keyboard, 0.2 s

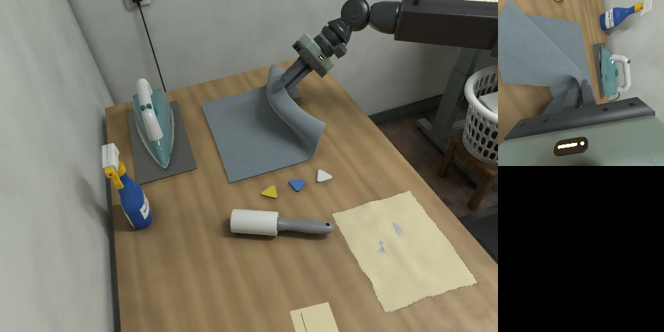R 28 593 828, -76 61 -24, -58 -80 -18, 9. Camera 709, -7 73 68, 100 10 0

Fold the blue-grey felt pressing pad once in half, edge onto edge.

> a37 f16 s13 i1 l4 x4
